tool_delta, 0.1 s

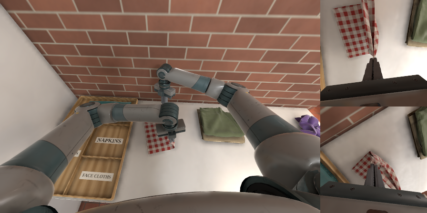R 29 615 499, 2 99 -11, 77 -9 -64, 2. L 65 617 263, 12 99 2, 98 -12 16, 2. Base. Head -7 51. Camera 1577, 0 78 63, 100 0 0

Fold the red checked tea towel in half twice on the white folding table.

R488486515501500523498 L498482513498500500498 B500500500
